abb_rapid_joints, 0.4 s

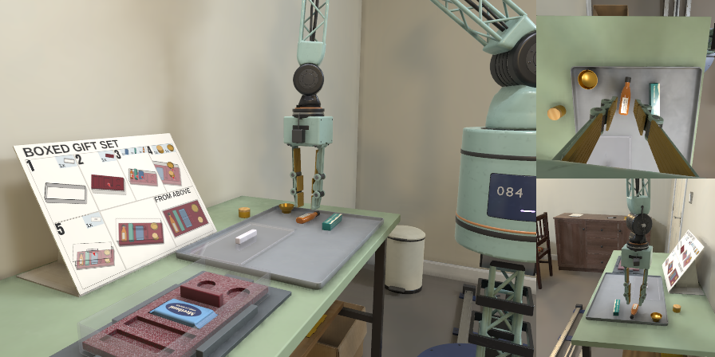R joints 64 46 130 3 5 120, 285 -520 68, 0 0 -100, 12 99 0, 42. Torso joints 221. Base. Camera 1323 -53 328, -85 -49 -17, -50 87 -1
MoveAbsJ [64.0,45.6,129.8,3.0,4.6,119.9], vmax, fine, tool0;
g_MoveTo 41.9;
Set_torso [220.8];
Set_base [0.0,0.0,0.0];

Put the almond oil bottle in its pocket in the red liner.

MoveAbsJ [63.8,45.8,129.8,-0.6,4.4,123.6], vmax, fine, tool0;
